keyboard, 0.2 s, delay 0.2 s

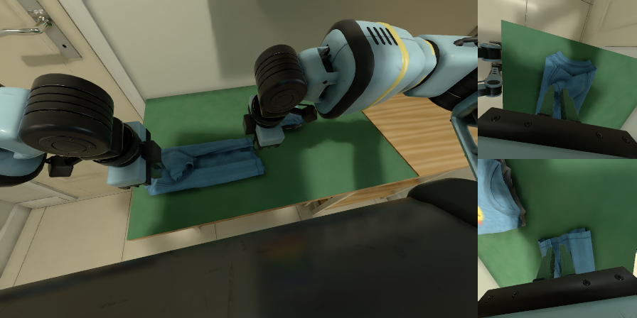R 51 349 270, -5 98 20, 20 21 -96, 12. L -197 336 174, -4 98 19, -20 -19 96, 13. Base. Camera 431, 0 85 52, 100 0 0

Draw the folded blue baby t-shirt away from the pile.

R> r1
